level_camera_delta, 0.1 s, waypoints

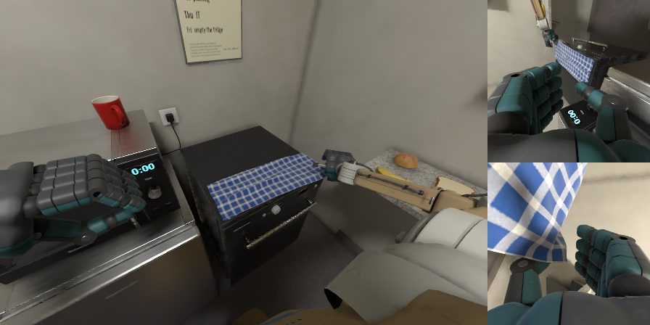R 458 556 661, 26 52 81, 15 -85 50, 28, tips 0 -29 180, 43 26 183, 14 26 183, -14 26 183, -43 26 183. L -236 266 202, 69 52 51, -38 86 -35, 26, tips 0 27 180, 43 -24 183, 14 -24 183, -14 -24 183, -43 -24 183. Head -31 39. Camera 576, 0 63 77, 100 0 0

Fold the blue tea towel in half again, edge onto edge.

R499502498500500500489t500506500i500495500m500495500r500495500l500495500 L500500500499500499501t500500500m500499500r500500500 E504499
